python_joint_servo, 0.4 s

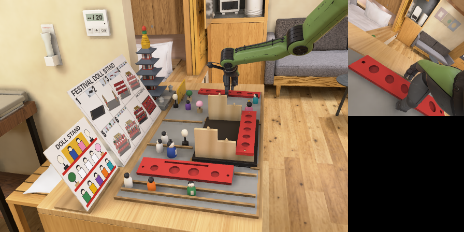R joints 16 39 54 -78 96, 399 -609 25, 2 -1 -100, -34 -94 0, 69, tips 15 5 124, 24 89 126, 6 90 125, -10 40 66. Torso joints 891. Base. Camera 607 761 592, 4 -89 -45, -100 -1 -7
arm.servo_j([0.284, 0.679, 0.936, -1.353, 1.683])
arm.gripper.move(0.069)
arm.move_thumb(0.015, 0.005, 0.124)
arm.move_index(0.024, 0.089, 0.126)
arm.move_middle(0.006, 0.090, 0.125)
arm.move_ring(-0.010, 0.040, 0.066)
torso.move(0.891)
base.move(0.000, 0.000, 0.000)

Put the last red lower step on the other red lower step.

arm.gripper.move(0.059)
arm.move_thumb(0.015, 0.010, 0.124)
arm.move_index(0.024, 0.085, 0.126)
arm.move_middle(0.006, 0.084, 0.125)
